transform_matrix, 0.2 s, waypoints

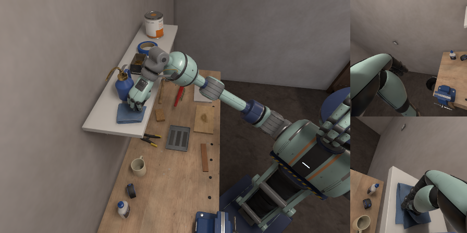R 588 -534 571, 10 -20 -97, 93 36 2, 0, tips 13 51 123, 22 48 125, 2 51 128, -12 47 122. L 313 -32 790, 0 0 -100, -100 0 0, 96, tips 15 12 123, 21 -106 124, 4 -106 125, -13 -107 122. Camera 784 -28 1144, -38 -52 -76, -81 59 0
right matrix: -0.347 0.933 0.096 0.588 0.911 0.360 -0.204 -0.534 -0.225 0.017 -0.974 0.571; gripper: 0.000; thumb: 0.013 0.051 0.123; index: 0.022 0.048 0.125; middle: 0.002 0.051 0.128; ring: -0.012 0.047 0.122
left matrix: 0.001 -1.000 -0.003 0.313 -1.000 -0.001 0.001 -0.032 -0.001 0.003 -1.000 0.790; gripper: 0.096; thumb: 0.015 0.012 0.123; index: 0.021 -0.106 0.124; middle: 0.004 -0.106 0.125; ring: -0.013 -0.107 0.122

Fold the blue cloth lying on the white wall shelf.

right matrix: -0.354 0.930 0.103 0.587 0.908 0.368 -0.202 -0.535 -0.226 0.022 -0.974 0.572; thumb: 0.019 0.081 0.105; index: 0.018 0.029 0.115; middle: 0.005 0.036 0.119; ring: -0.012 0.048 0.122
left matrix: 0.001 -1.000 -0.002 0.313 -1.000 -0.001 0.000 -0.032 0.000 0.002 -1.000 0.790
